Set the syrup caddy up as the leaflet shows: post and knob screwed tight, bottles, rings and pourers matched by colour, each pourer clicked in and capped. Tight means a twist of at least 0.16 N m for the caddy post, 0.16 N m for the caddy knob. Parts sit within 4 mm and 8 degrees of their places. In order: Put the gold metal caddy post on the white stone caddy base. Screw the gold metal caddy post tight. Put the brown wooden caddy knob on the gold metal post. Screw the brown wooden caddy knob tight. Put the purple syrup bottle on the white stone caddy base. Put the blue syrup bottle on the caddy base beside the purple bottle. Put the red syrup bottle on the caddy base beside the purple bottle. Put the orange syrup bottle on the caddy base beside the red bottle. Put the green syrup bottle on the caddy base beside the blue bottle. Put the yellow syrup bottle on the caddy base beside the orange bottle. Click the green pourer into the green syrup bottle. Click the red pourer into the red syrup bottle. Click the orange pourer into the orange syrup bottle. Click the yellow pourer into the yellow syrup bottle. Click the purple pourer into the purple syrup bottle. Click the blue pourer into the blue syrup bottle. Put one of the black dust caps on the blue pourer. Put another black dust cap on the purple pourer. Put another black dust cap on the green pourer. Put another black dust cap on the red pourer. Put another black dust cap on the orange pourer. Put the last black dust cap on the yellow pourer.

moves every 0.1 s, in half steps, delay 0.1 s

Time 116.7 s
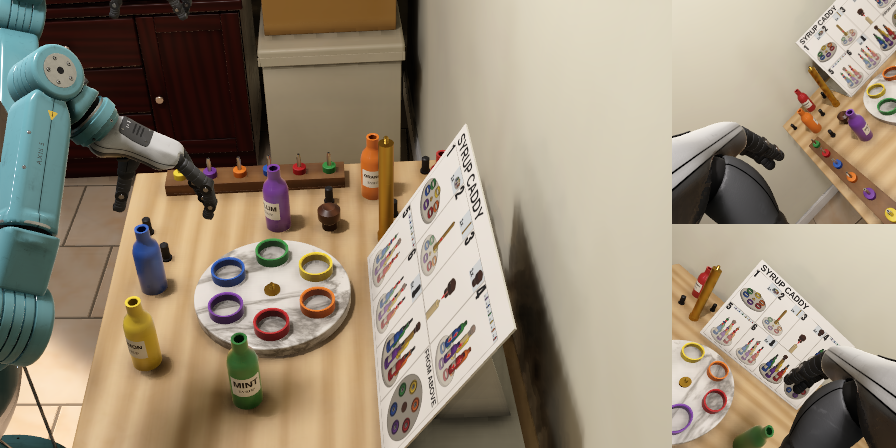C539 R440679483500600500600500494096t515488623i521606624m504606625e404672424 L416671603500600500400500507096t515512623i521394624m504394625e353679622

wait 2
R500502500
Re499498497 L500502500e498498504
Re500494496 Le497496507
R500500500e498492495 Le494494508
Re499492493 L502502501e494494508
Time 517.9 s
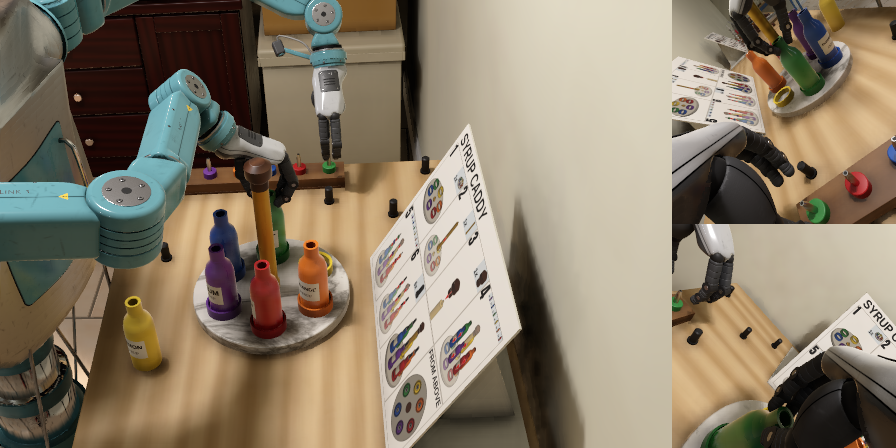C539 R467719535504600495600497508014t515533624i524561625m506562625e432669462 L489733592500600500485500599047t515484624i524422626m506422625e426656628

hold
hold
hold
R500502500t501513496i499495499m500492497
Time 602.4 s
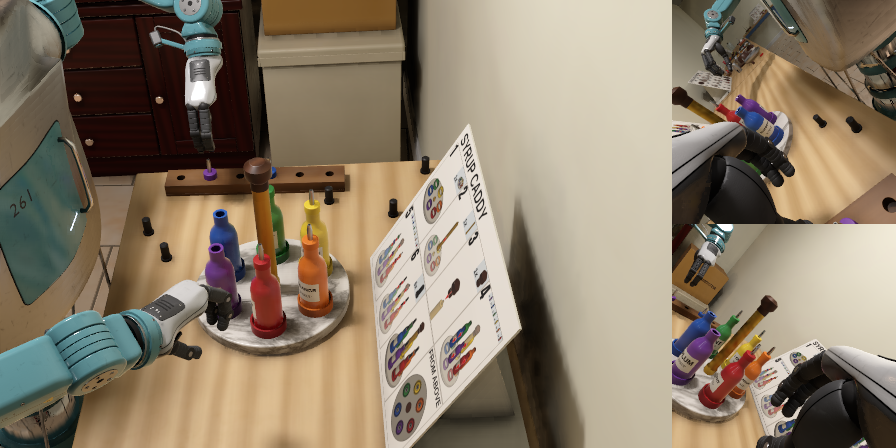C539 R453705449524591533555459573030t515524624i524569625m506569625e372663373 L435724586504600496494504600045t515483624i524423625m506423625e373659638

L497542516
L500530509e508508502
L502518505
L501508503
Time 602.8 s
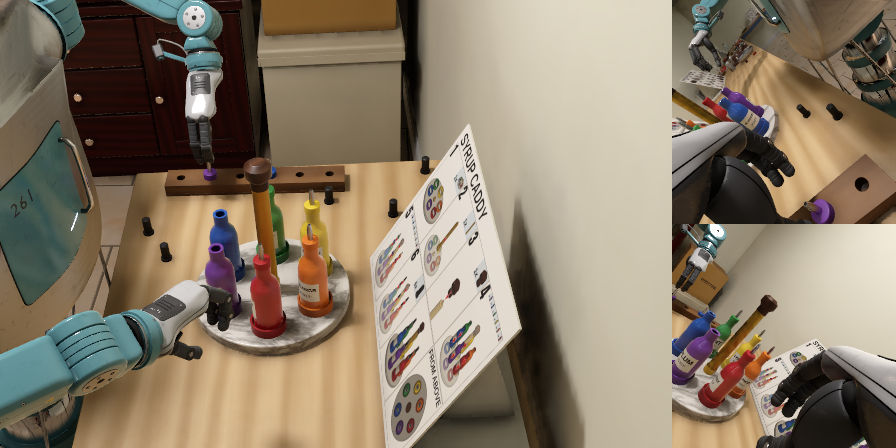C539 R453705449524591533555459573030t515524624i524569625m506569625e372663373 L434732590504600497495503600045t515483624i524423625m506423625e373660638

hold
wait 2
L500506500
L500514500t500499500
L500522500i500501500m500501500
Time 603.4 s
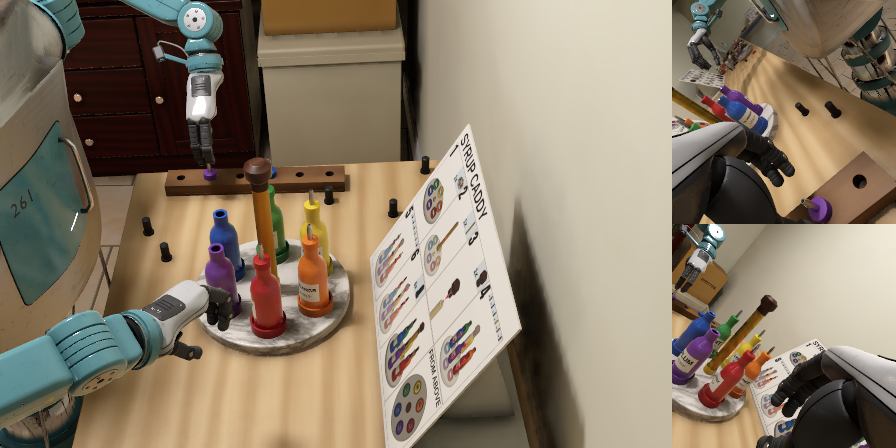C539 R453705449524591533555459573030t515524624i524569625m506569625e372663373 L435733590504600497495503600045t515483624i524423625m506423625e373660638

L500528500i500502500m500502500
L498530499t500496500
L498530499t500498500i500502500m500502500
L500526500t500497500
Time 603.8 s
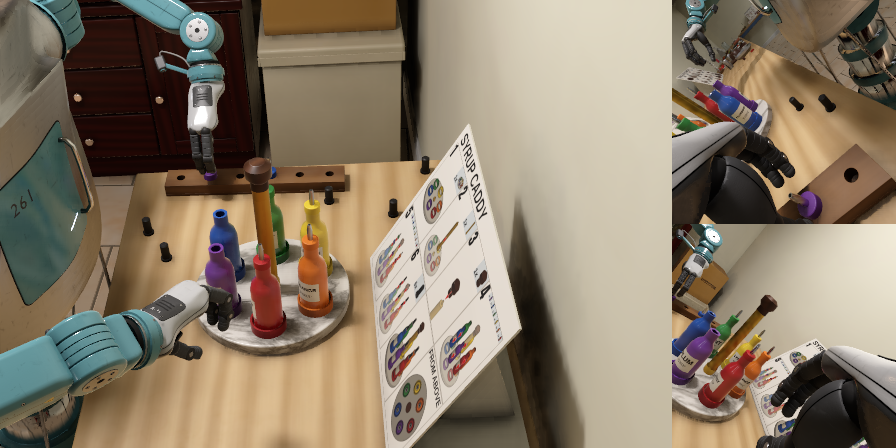C539 R453705449524591533555459573030t515524624i524569625m506569625e372663373 L434738590504600497495503600043t515482624i524424625m506424625e376661638

L500524500t500493499i499504499m500504499
L500520500t500499500i500501500m500501500e516494503
L500514500t500502500
hold
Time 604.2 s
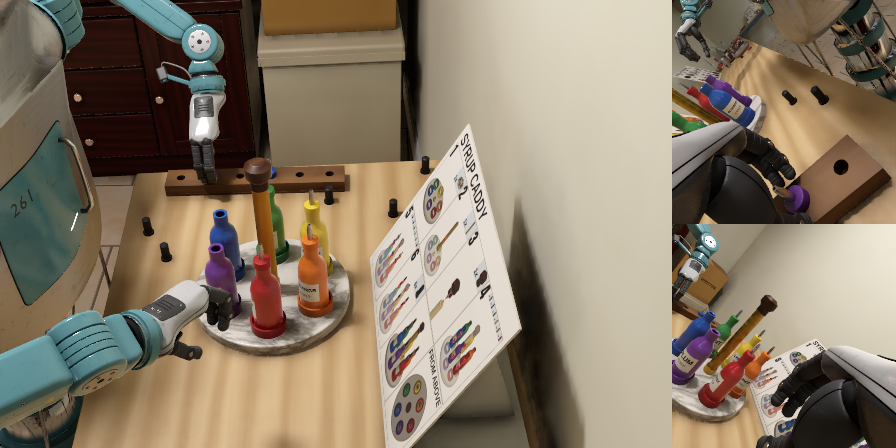C539 R453705449524591533555459573030t515524624i524569625m506569625e372663373 L434744590504600497495503600034t515477624i524427625m506427625e379660639

hold
Lt500501500
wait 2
Lt500499500
L500498500t500495500i500503500m500502500
Lt500498500i500502500
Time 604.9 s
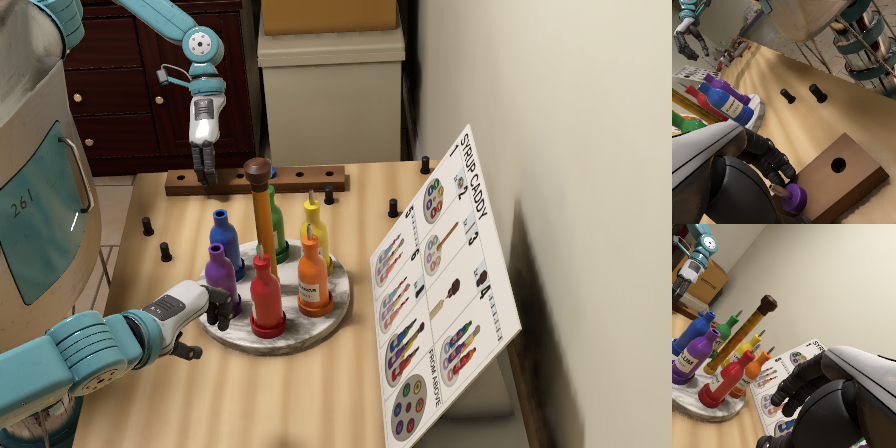C539 R453705449524591533555459573030t515524624i524569625m506569625e372663373 L434744590504600497495503600039t515480624i524426625m506426625e379660639

Lt500496500i500505500m500505500
Lt500496500i500505500m500505500
Li500505500m500505500
Lt500496500i500505500m500505500
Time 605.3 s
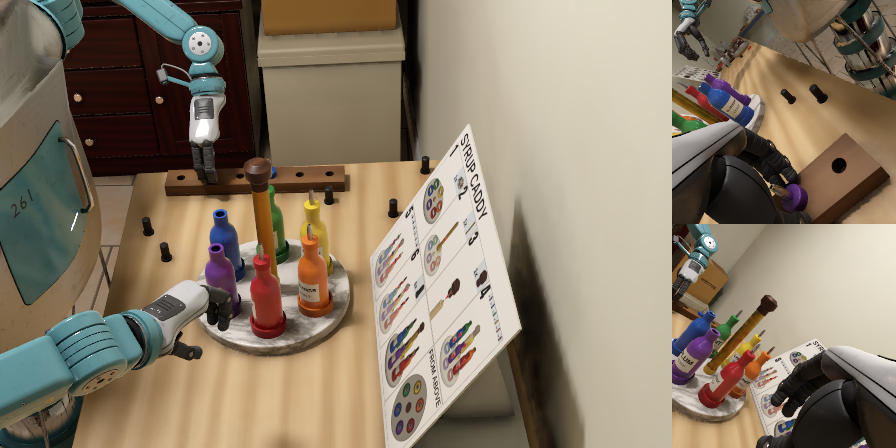C539 R453705449524591533555459573030t515524624i524569625m506569625e372663373 L434744590504600497495503600028t515475624i524432625m506431625e379660639

Lt500496500i500505500m500505500
Lt500501500i500505500m500505500
Li500505500m500505500
Lt500496499i499501499m500501499
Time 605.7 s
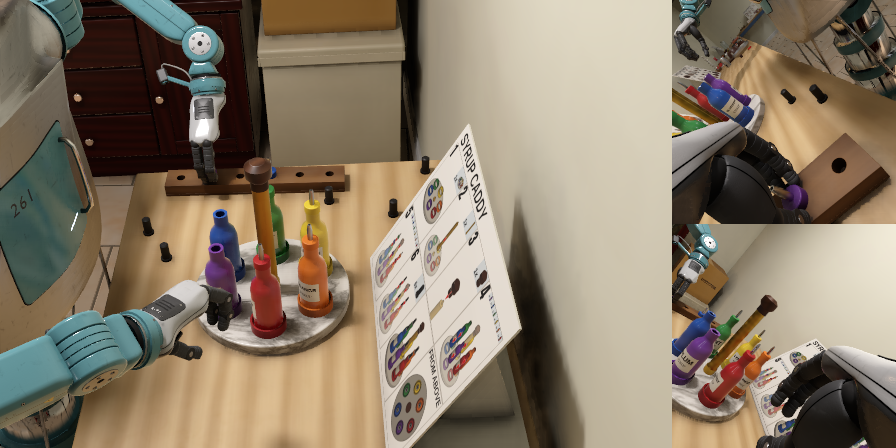C539 R453705449524591533555459573030t515524624i524569625m506569625e372663373 L434744590504600497495503600022t515474624i524437626m506437625e379660639

Lt501490498i499503499m500502499
Lt501488498
Li500503499m500503499
Lt500494499
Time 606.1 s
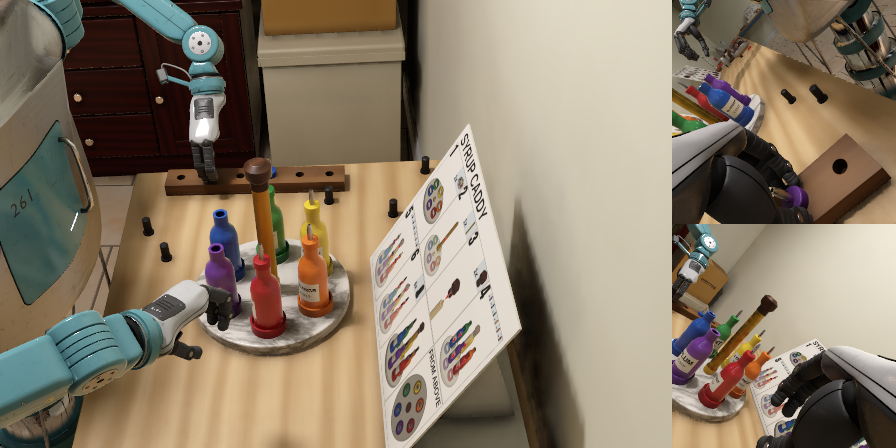C539 R453705449524591533555459573030t515524624i524569625m506569625e372663373 L434744590504600497495503600018t516470624i524438625m506437625e379660639

Lt500494499i499504499m500504499
Lt500493498i499505499
Lt500491498i499506499m500505498
Lt500490498m499506498
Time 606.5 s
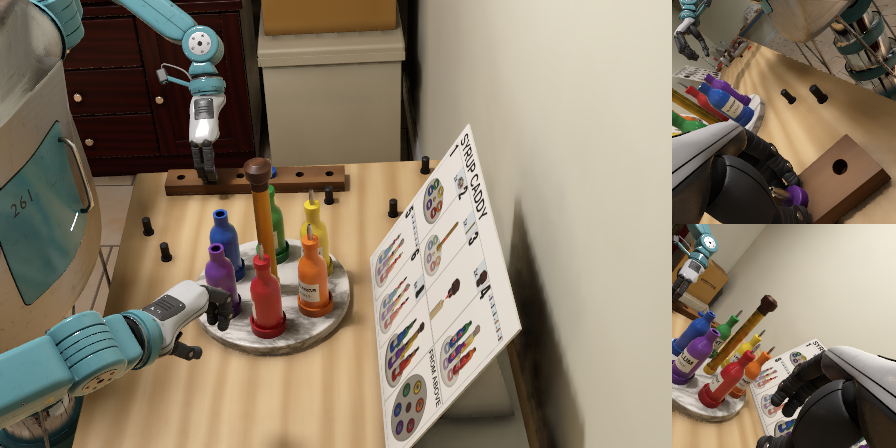C539 R453705449524591533555459573030t515524624i524569625m506569625e372663373 L434744590504600497495503600018t516470624i524438625m507438625e379660639

Lt501488497i499507498
Lt501487497i499507498m499507498
Lt501486496i499508497m500507497
Lt501485496m500508497
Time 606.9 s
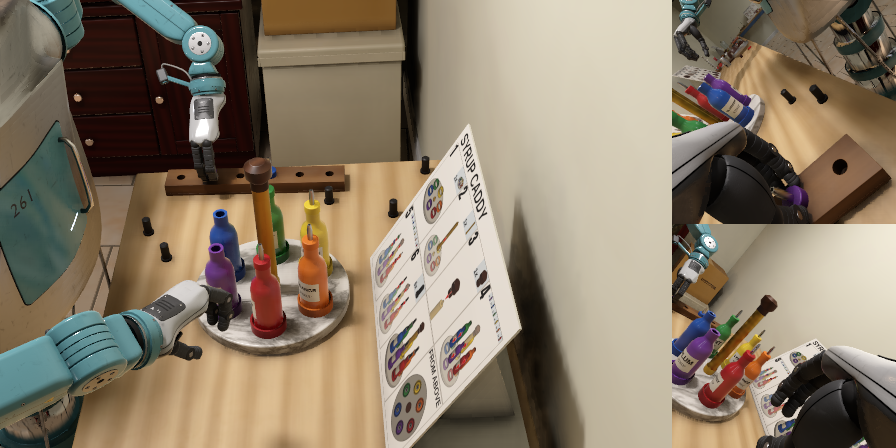C539 R453705449524591533555459573030t515524624i524569625m506569625e372663373 L434744590504600497495503600017t516470624i524439625m506438625e379660639

L500498500t501484495i498509497
L500494500
L500486500t501482494i498509497m500509496
L500480500
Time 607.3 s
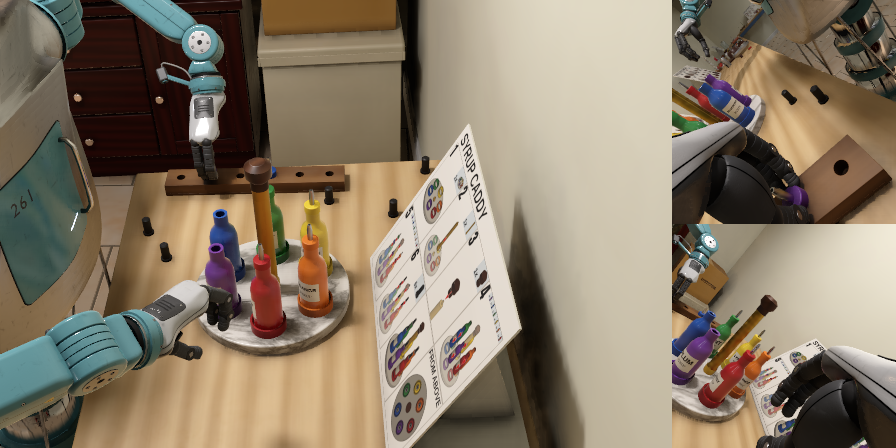C539 R453705449524591533555459573030t515524624i524569625m506569625e372663373 L434743590504600497495503600016t515470624i524439625m506439625e379660639

L500476500
L501474498
L503470493499502502500
L508466484499504502500
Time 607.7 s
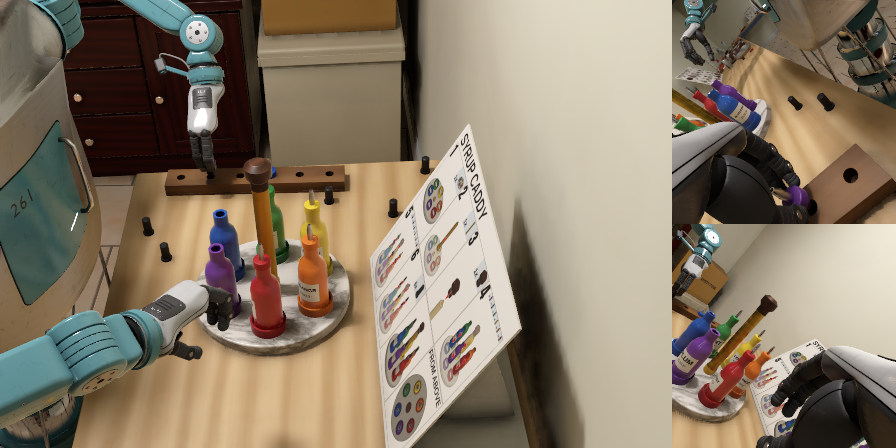C539 R453705449524591533555459573030t515524624i524569625m506569625e372663373 L434738589504600497495503600016t515470624i524439625m506439625e377659638

L511460472500506500500
L515454463500508500500
L518448456498510499500
L521440450498510499500
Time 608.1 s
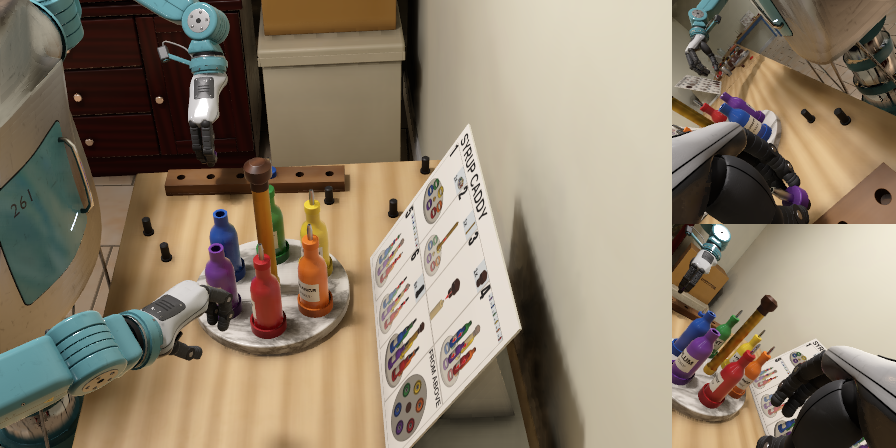C539 R453705449524591533555459573030t515524624i524569625m506569625e372663373 L437729583504600497500503600016t515470624i524439625m507439625e379658639

L520436443500510500500
L520436439500510500500
L518442433500510500500
L516448428500510500500
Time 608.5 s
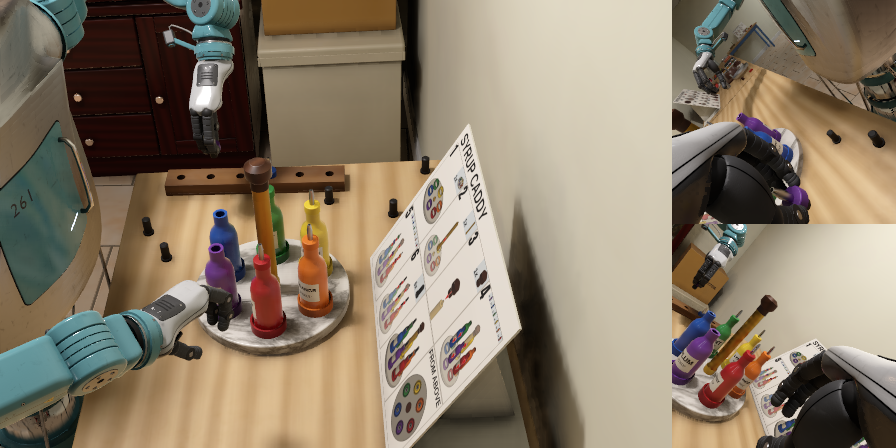C539 R453705449524591533555459573030t515524624i524569625m506569625e372663373 L441715571504600497507503600016t515470624i524439625m507439625e389657639

L515458425497510501500
L513468424497508501500
L509472423498506499500
L507472422500506500500
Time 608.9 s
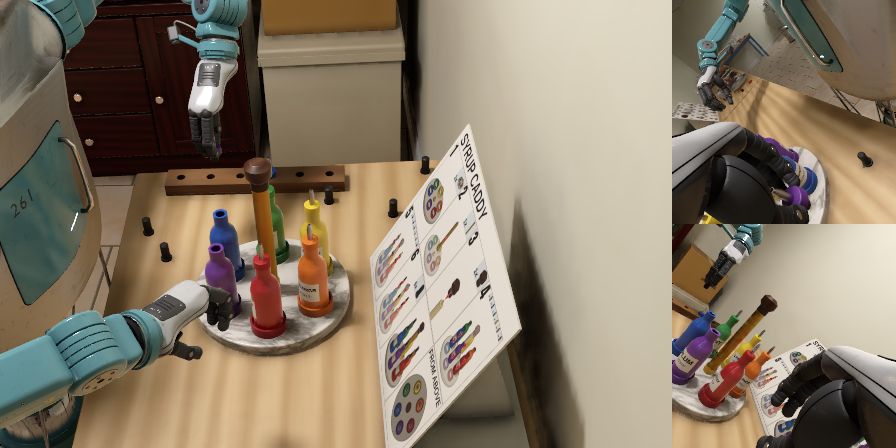C539 R453705449524591533556459573030t515524624i524569625m506569625e372663373 L444707555503600496514504599016t515470624i524439625m507439625e405654637

L509474423500506500500
L509478423
L509482423498496499500e577478458
Re501494498 L505488423498490499500
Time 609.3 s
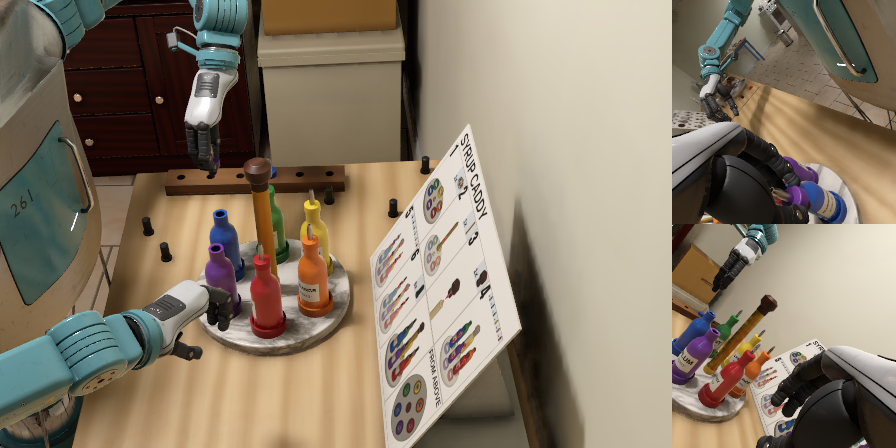C539 R453705449524591533556459573030t515524624i524569625m506569625e372663373 L446702538503600497517503599016t515470624i524439625m507439625e423651630

L501494426498486499500
L496496428498484499500
L494500431498480499500
L497502435498476499500
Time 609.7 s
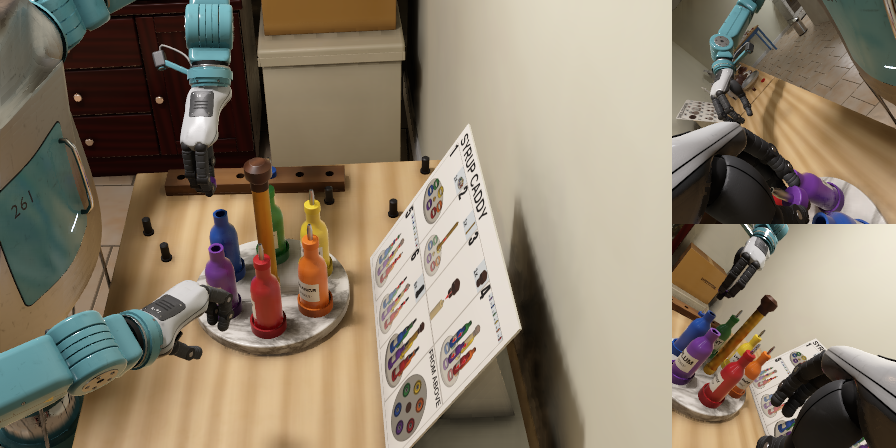C539 R453705449524591533556459573030t515524624i524569625m506569625e373662372 L445700520504600497504503600016t516470624i524439625m507439625e441645617

L501504445500472500500
L506504459500470500500
L509504467498470499500
L510506469497472501500
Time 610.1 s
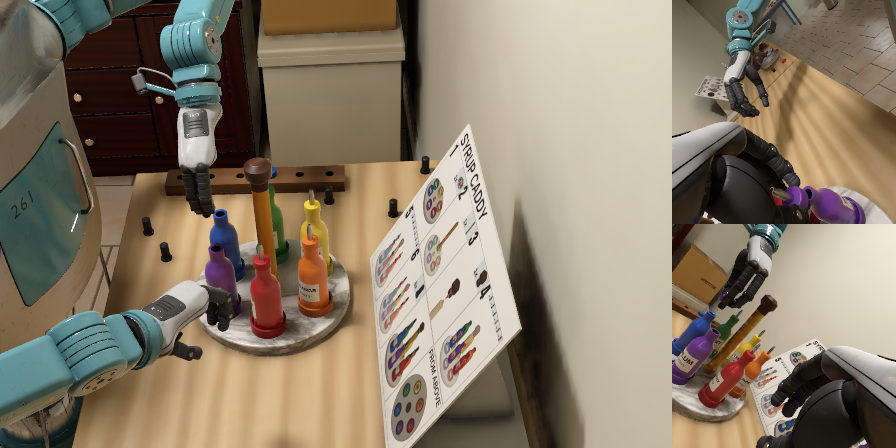C539 R453705449524591533556459573030t515524624i524569625m506569625e373662372 L446701511504600498486503599016t516470624i524439625m507439625e447644609

L511506472497474501500
L512506475500478500500
L508512482500482500500
L505524489500490500500
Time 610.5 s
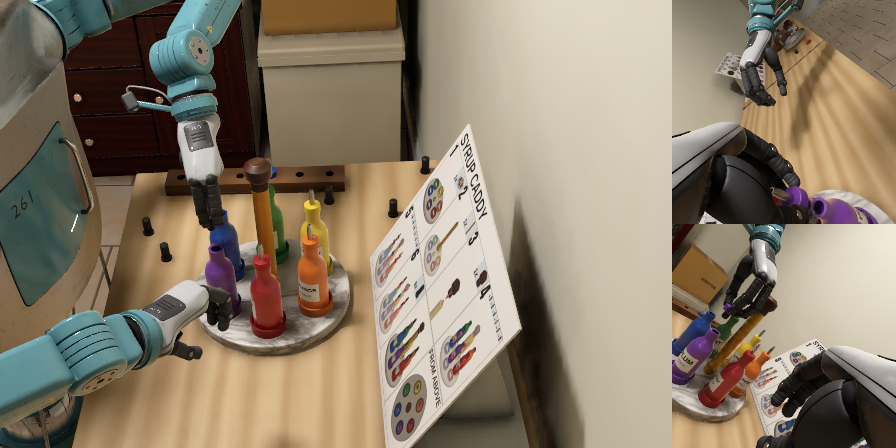C539 R453705449524591533556459573030t515524624i524569625m506569625e373662372 L448703505504600498469503595016t516470624i524439625m507439625e452645602

L503526495500496500500
L501520498
L500510500
L499504502
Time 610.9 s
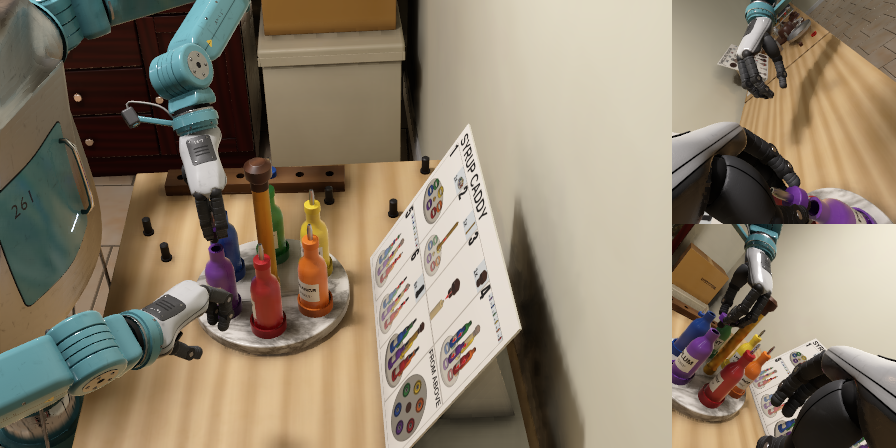C539 R453705449524591533555459573030t515524624i524569625m506569625e373662372 L449707504504600498466503594016t516470624i524439625m507439625e454648599

hold
hold
hold
L501502498501498498500
L501504498
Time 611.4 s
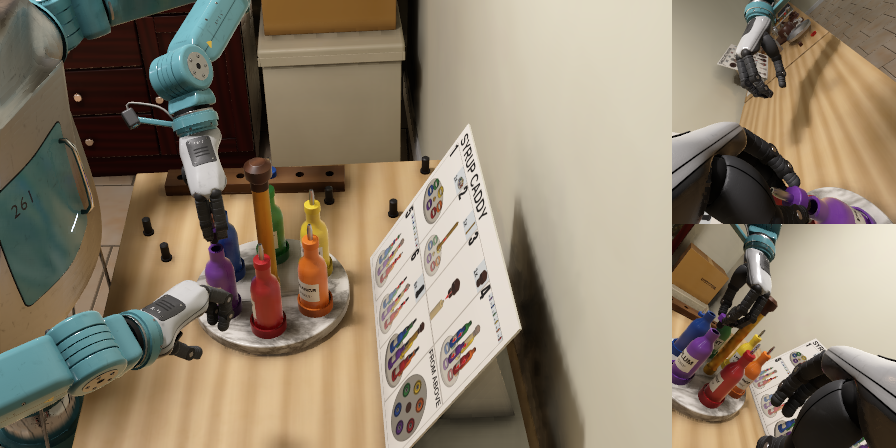C539 R453705449524591533555459573030t515524624i524569625m506569625e373662372 L449707505504600498466503594016t516470624i524439625m507439625e454648599

L499504497503500499500
L499506497
L502506496503500497500
L501508498e504494491
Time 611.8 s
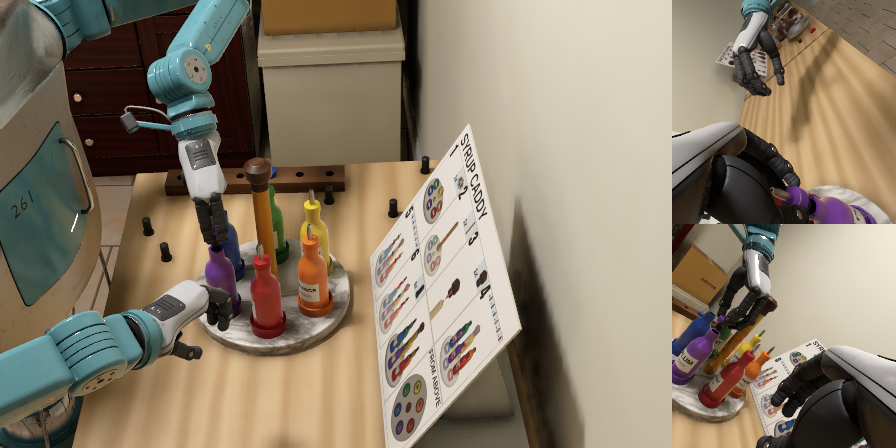C539 R453705449524591533555459573030t515524624i524569625m506569625e373662372 L448709504505600500465502594016t516470624i524439625m507439625e455649598

L501506498
L500506500
L500508500
L500508500
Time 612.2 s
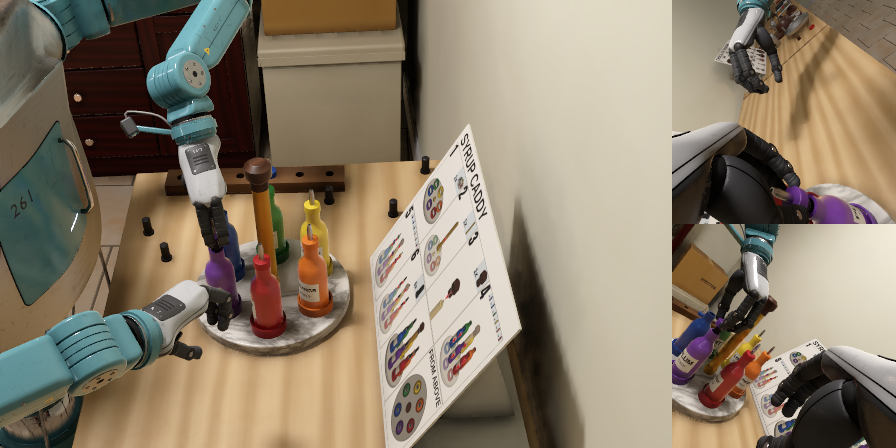C539 R453705449524591533556459573030t515524624i524569625m506569625e373662372 L449710504506600501465502594016t516470624i524439625m507439625e455648596

L500508500
L498510499
L500510500
L500510500
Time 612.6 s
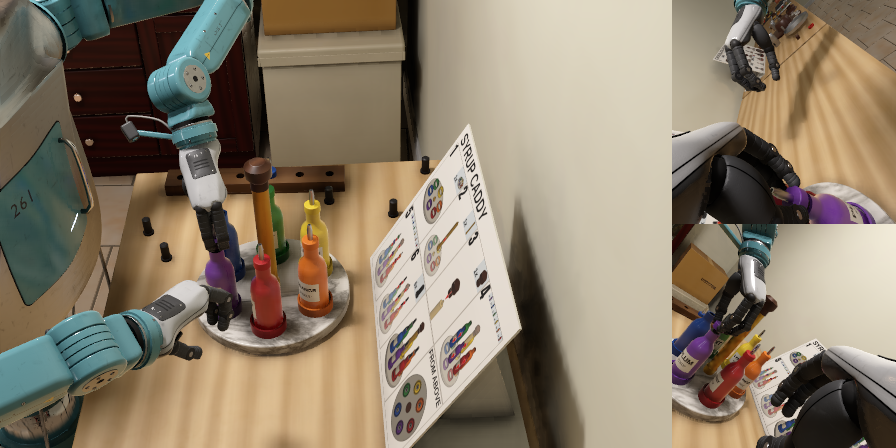C539 R453705449524591533555459573030t515524624i524569625m506569625e373662372 L449712504506600500465502594016t516470624i524439625m507439625e455650596

L500508500
L500508500
L500508500
L500510500
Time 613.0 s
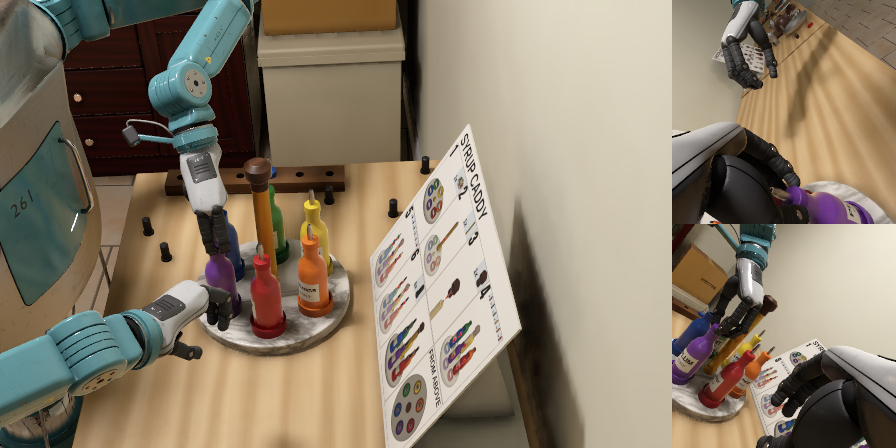C539 R453705449524591533555459573030t515524624i524569625m506569625e373662372 L449714504506600500465502594016t515470624i524439625m507439625e456651596

L500510500
L500510500
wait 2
L500506500
L500504500
L500500500
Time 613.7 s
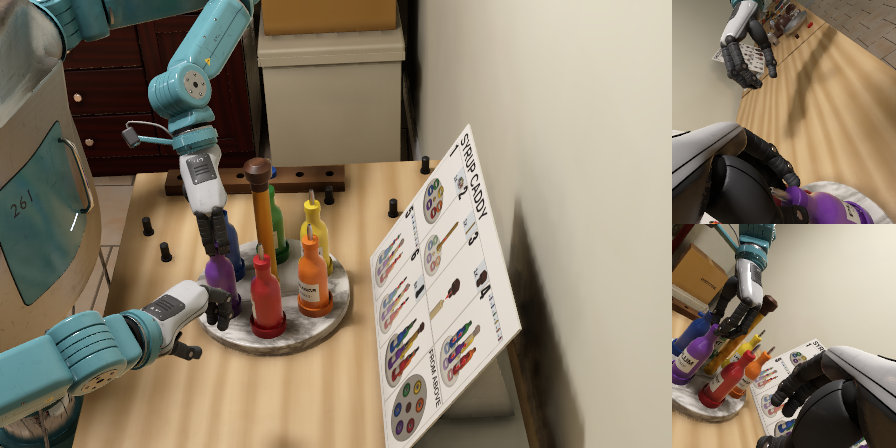C539 R453705449524591533555459573030t515524624i524569625m506569625e373662372 L449714504506600500465502594016t515470624i524439625m506439625e456652596

L500496500
L500494500
L500492500
hold
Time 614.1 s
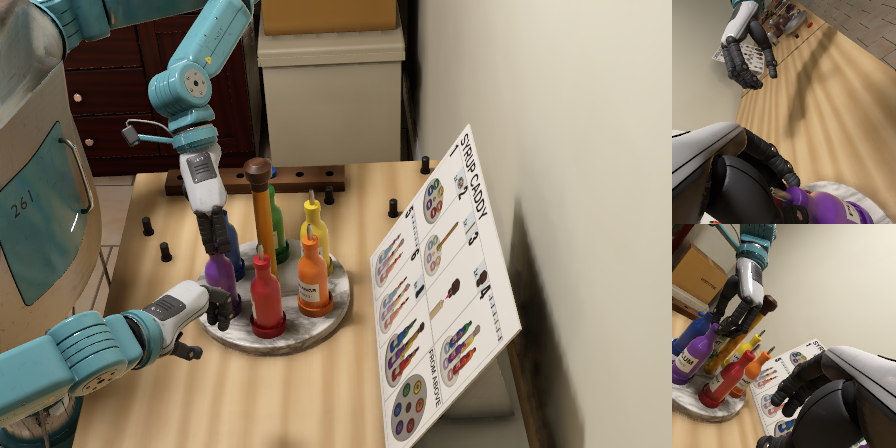C539 R453705449524591533555459573030t515524624i524569625m506569625e373662372 L449713504506600501465502594016t515470624i524439625m506439625e456651596

L500496500
hold
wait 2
L500504500
L500508500t501486496i499506498m499507497
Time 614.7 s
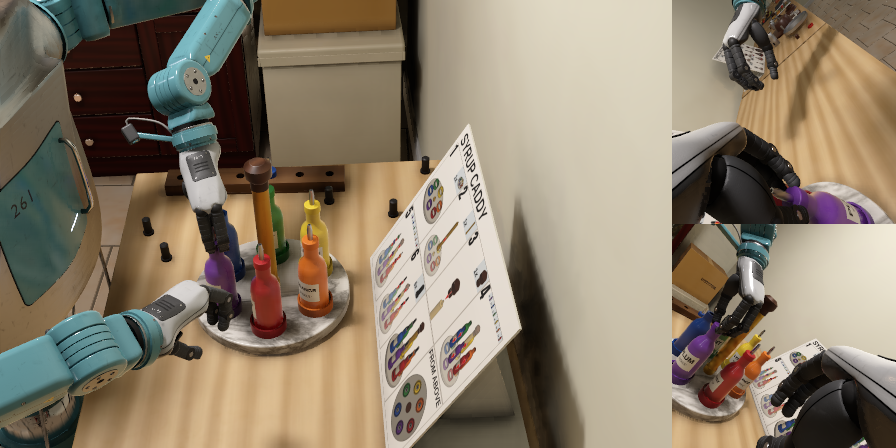C539 R453705449524591533555459573030t515524624i524569625m506569625e373662372 L448713504506600500465502594016t515470624i524439625m506439625e456651596

Lt500495499i500502499m500502499
Lt500501500i500499500m500499500
Lt500501500i500499500
Lt500502500i500498500m500498500
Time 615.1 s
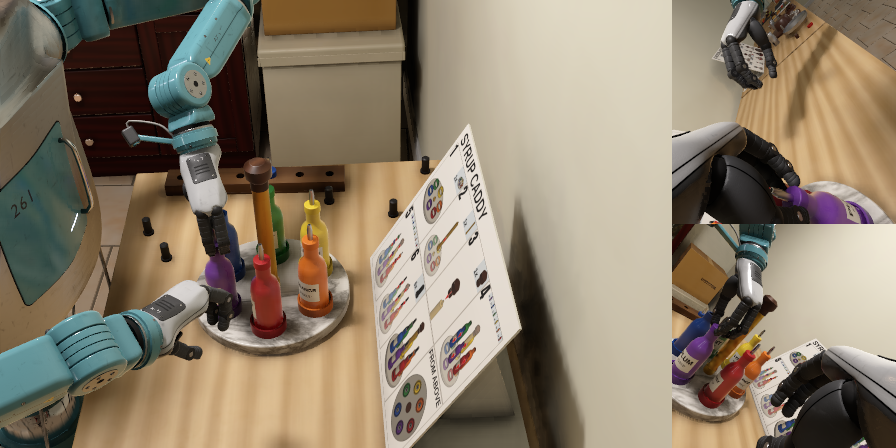C539 R453705449524591533555459573030t515524624i524569625m506569625e373662372 L449714504506600500465502594019t515472624i524438625m506437625e456652596

Lt500502500i500498500m500498500
Lt500506500i500493500m500493500
Lt500511500i500488500m500488500
Lt500509500
Li500493500
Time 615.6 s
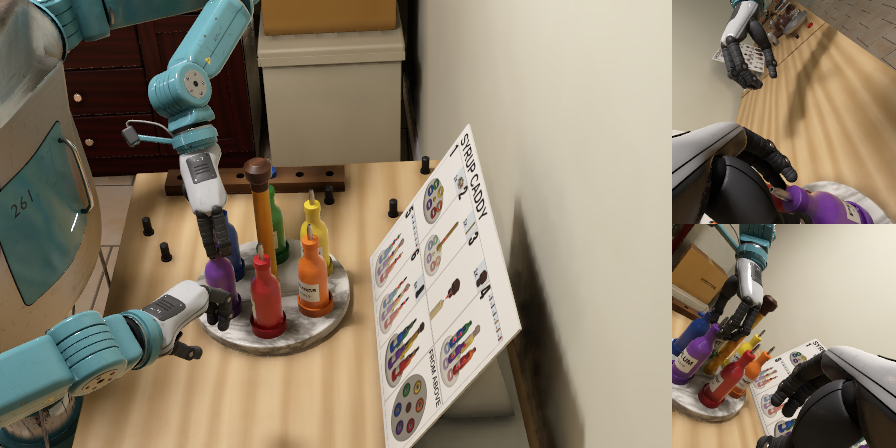C539 R453705449524591533555459573030t515524624i524569625m506569625e373662372 L448714504506600500465502594036t515479624i524428625m506428625e456652596

hold
hold
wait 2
L500494500
L500484500
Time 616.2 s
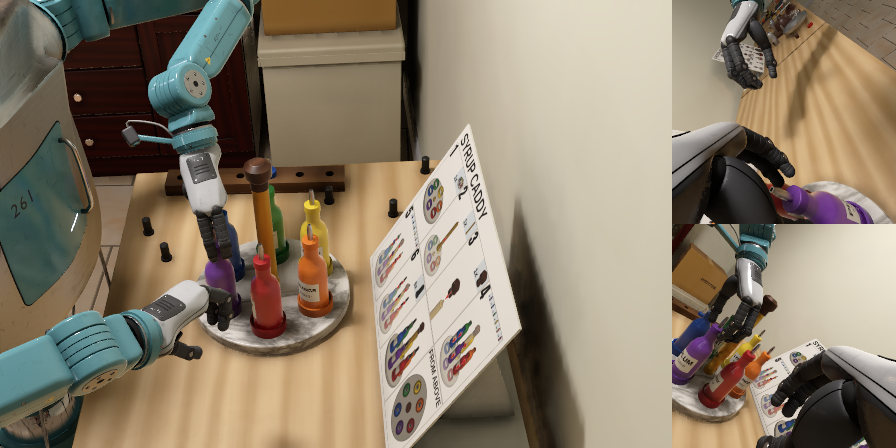C539 R453705449524591533555459573030t515524624i524569625m506569625e373662372 L448713504506600500465502594044t515483624i524424625m506424625e456651596

L500470500
L502458501
L500450504500504500500
L499448513500508500500
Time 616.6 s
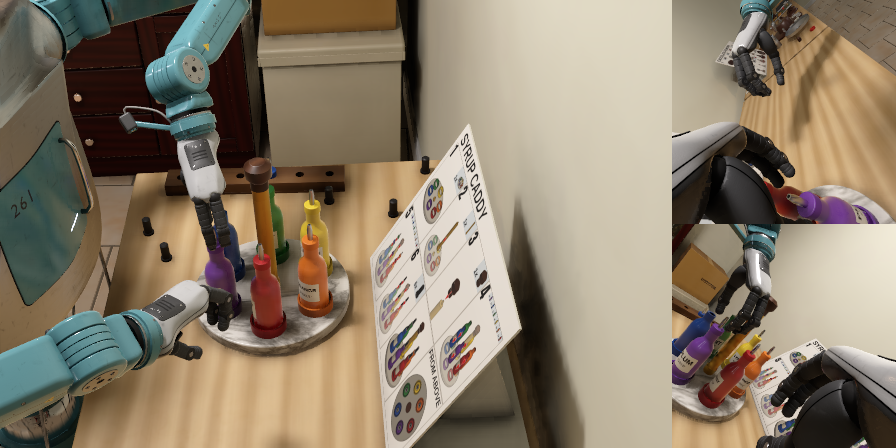C539 R453705449524591533555459573030t515524624i524569625m506569625e373662372 L449707504506600500465502594044t515483624i524424625m506424625e455648597

L495464524499518502500
L490480535499526502500e468482549
L490490541499530502500
L488492545498530504500
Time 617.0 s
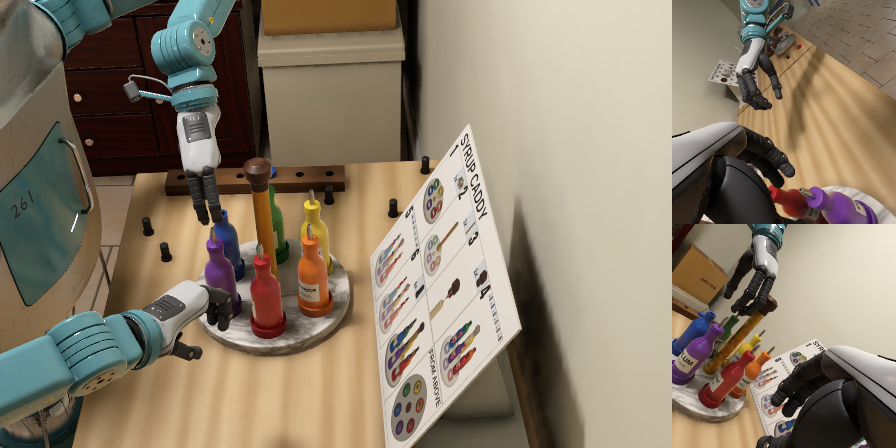C539 R453706449524591533555459573030t515524624i524569625m506569625e373662372 L447700510506600499479502598044t515483624i524424625m506424625e450643604

L491496553498532504500
L494500566497530501500
L502506582498526499500
L507510598500520500500
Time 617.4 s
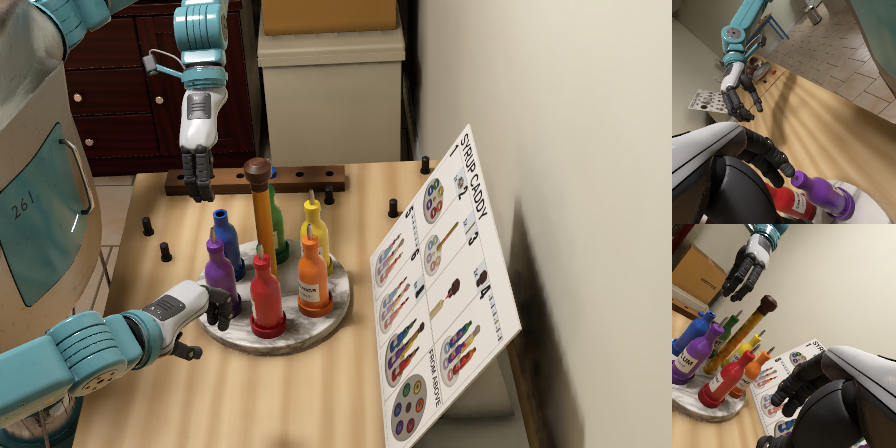C539 R453705449524591533555459573030t515524624i524569625m506569625e373662372 L446699522504600496501504600044t515483624i524424625m506424625e440645617

L514514603502516501500
L517520602502512501500
L522528600
L525534599502498501500i500499500m500499500
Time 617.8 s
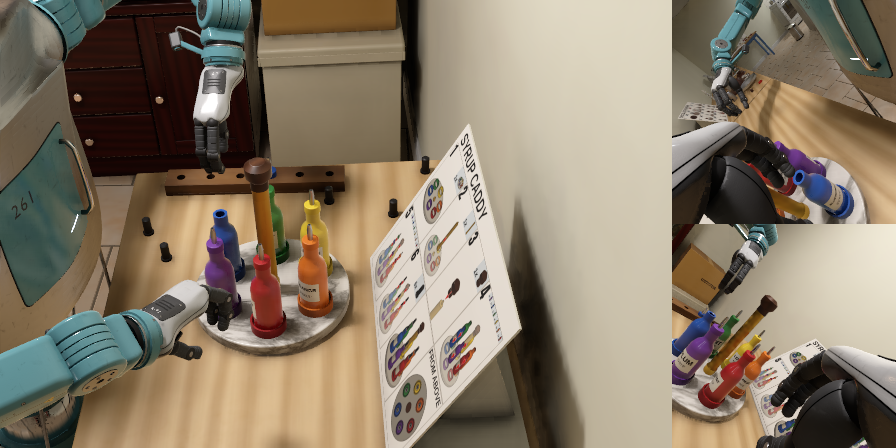C539 R453705449524591533555459573030t515524624i524569625m506569625e373662372 L449703544503600495511505599044t515483624i524424625m506424625e422651631

L528542597502492501500
L530546593502488501500
L531544591503488499500
L529540590503488499500t500501500
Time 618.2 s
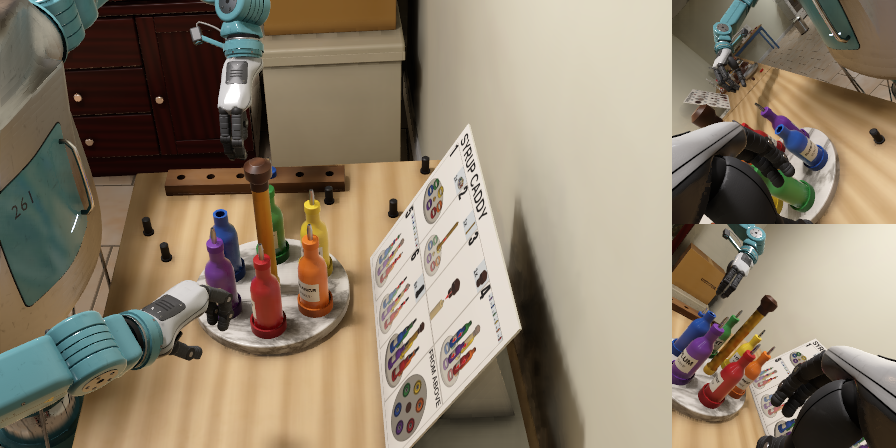C539 R453705449524591533555459573030t515524624i524569625m506569625e373662372 L455711564503600495505505600045t515483624i524423625m506423625e408655637

L526540591502488501500
L525544589502488501500
L521550574503490499500
L515554553503494499500
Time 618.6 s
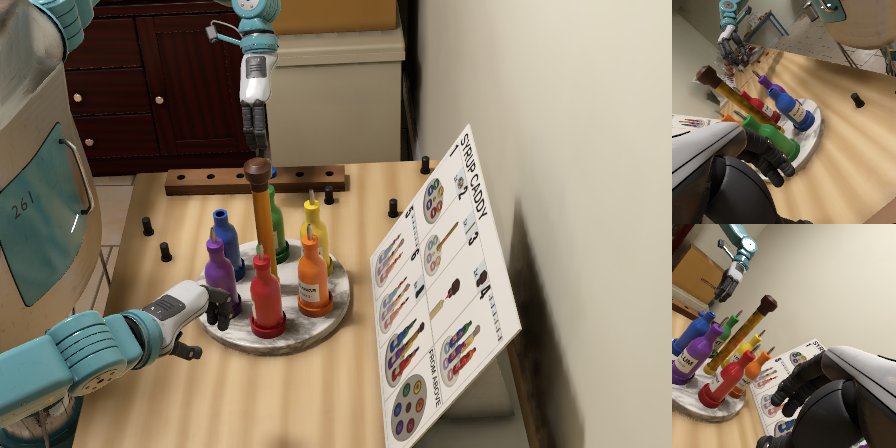C539 R453705449524591533555459573030t515524624i524569625m506569625e373662372 L461720582504600496497505600045t515484624i524423625m506423625e401655638

L506552534
L502546519
L500532509
L500520504
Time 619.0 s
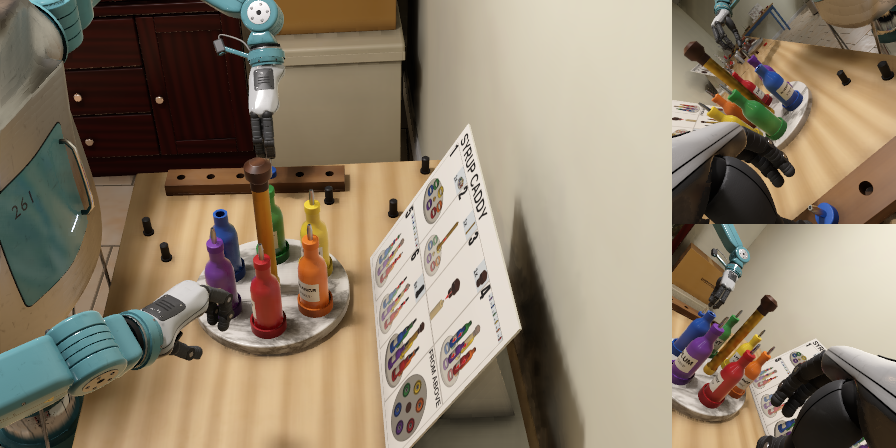C539 R453705449524591533555459573030t515524624i524569625m506569625e373662372 L462731589504600496495504600046t515484624i524423625m506423625e402656638

hold
hold
L500500500
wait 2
L500506500
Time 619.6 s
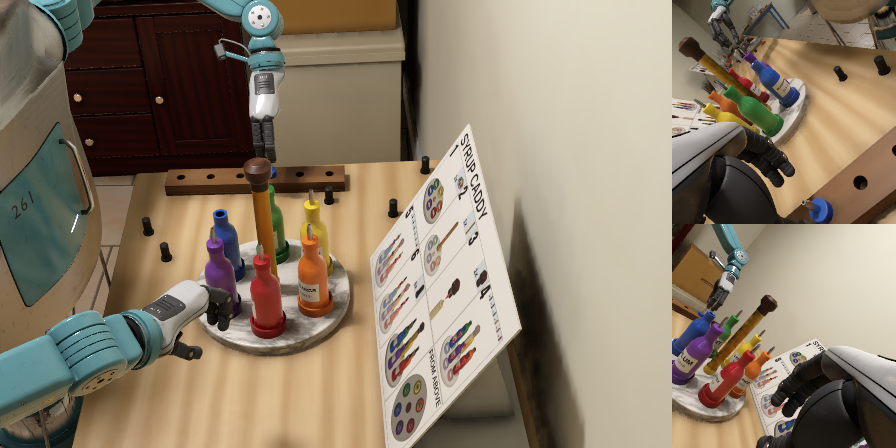C539 R453705449524591533555459573030t515524624i524569625m506569625e373662372 L462732589504600497495504600046t515484624i524423625m506423625e403656638

L500514500t500499500m500501500
L500522500i500501500
L498528499500498500500i499500500
L498530499t500496500i500502500m500502500
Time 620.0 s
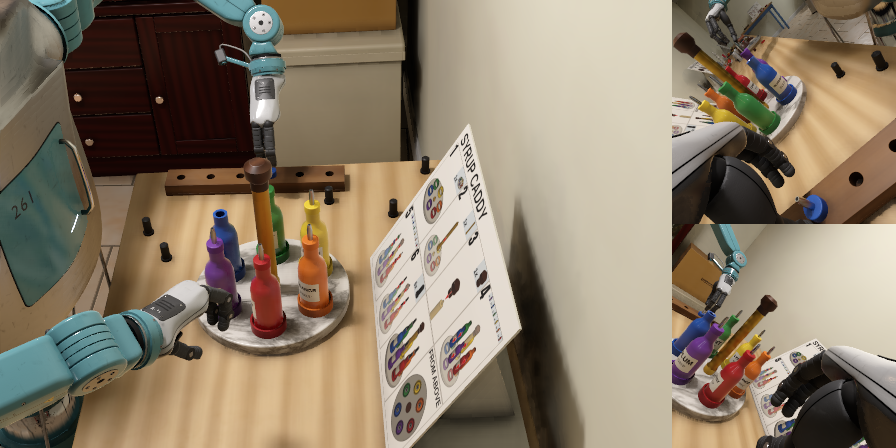C539 R453705449524591533555459573030t515524624i524569625m506569625e373662372 L462736589504600497495504600044t515483624i524424625m506424625e404656637

L500530500t500498500
L503528499t500495500i500502500m500502500
L501524498t500499500
L500518500t500498500m500502500
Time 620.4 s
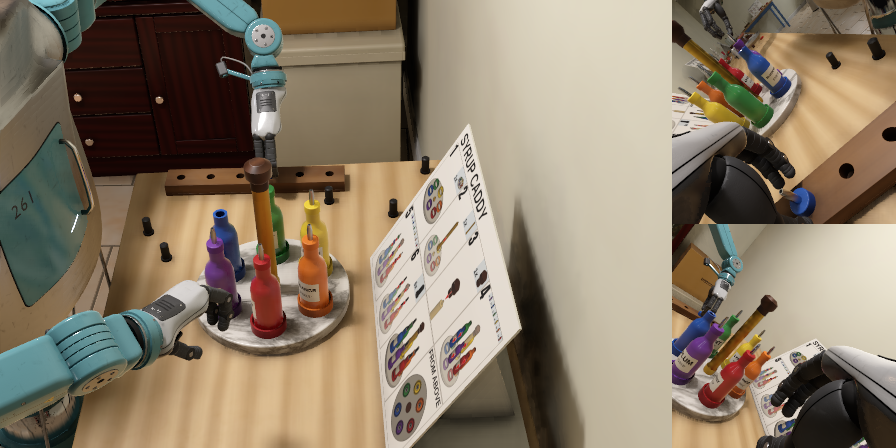C539 R453705449524591533555459573030t515524624i524569625m506569625e373662372 L462742589504600497494503600039t515480624i524425625m506426625e407657637

L500512500t500501500i500501500m500501500
L500508500m500499500
Lm500499500
hold
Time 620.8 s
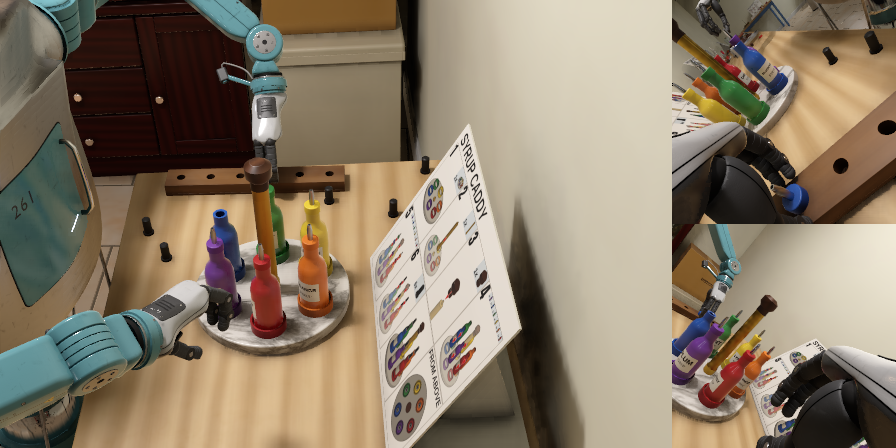C539 R453705449524591533555459573030t515524624i524569625m506569625e373662372 L462744589504600497494503600039t515480624i524426625m506426625e408657636

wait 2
L500498500t500495499i500502500m500503499
Lt501488498i500505499m500506498
Lt499500500i500499500m500500501
Lt500496500i500502500m500502500
hold
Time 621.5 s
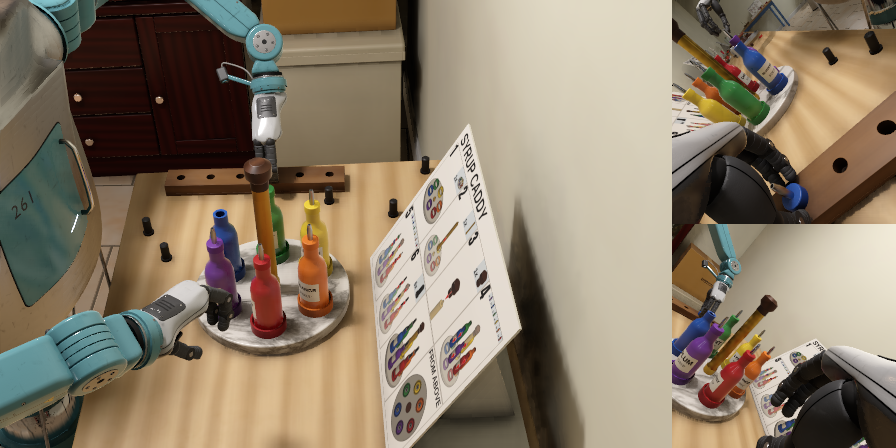C539 R453705449524591533555459573030t515524624i524569625m506569625e373662372 L462744589504600497494503600029t516474623i524429625m506430624e408657636

Lt500495499i500504500m500503499
Lt500503501i500500501m500501501
Li500503501m500503501
Lt500503501i500504500m500504501
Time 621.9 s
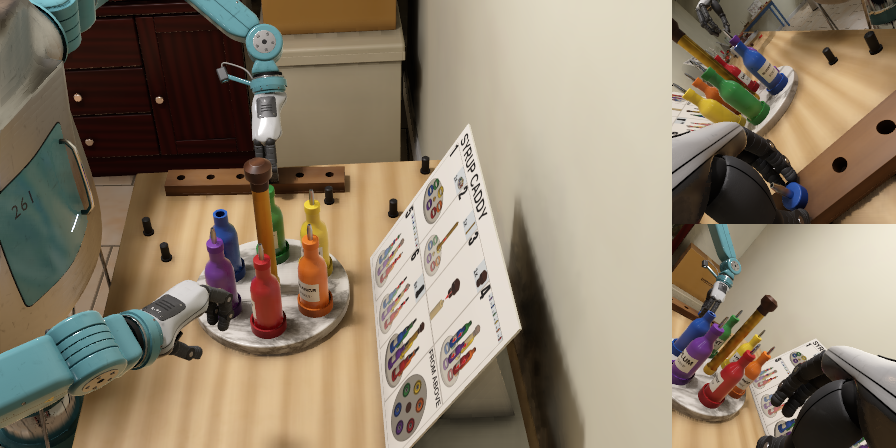C539 R453705449524591533555459573030t515524624i524569625m506569625e373662372 L462744589504600497494503600028t515473624i524431625m506431625e408657636

Li500506500m500505500
Li500506500m500506500
Li500505500m500506500
Li500501500m500506500
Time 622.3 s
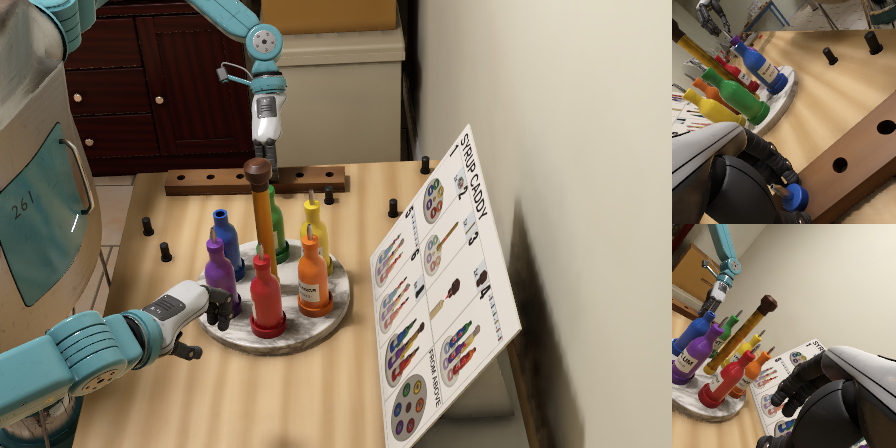C539 R453705449524591533555459573030t515524624i524569625m506569625e373662372 L462744589504600497494503600026t515476625i524435626m506436626e408657636

Lt500493499i499503499m500502499
Lt501487497i499506498m500504497
Lt501480495i499509497m500506496
hold
